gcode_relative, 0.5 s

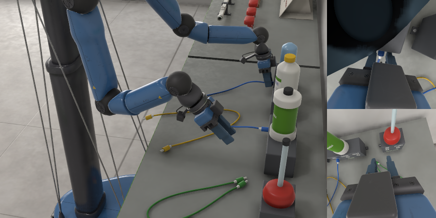R 558 -337 1055, 68 -1 -73, -1 -100 0, 30. L 653 341 856, 25 0 -97, 0 -100 0, 29. Base. Camera 663 -1459 1909, -22 80 -56, 97 24 -3

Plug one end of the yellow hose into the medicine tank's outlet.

T2 G91 G1 X-5.0 Y-0.3 Z19.7 A0.0 B0.0 C0.0 S30.4
M100 (base) -0.4 -0.1 0.0
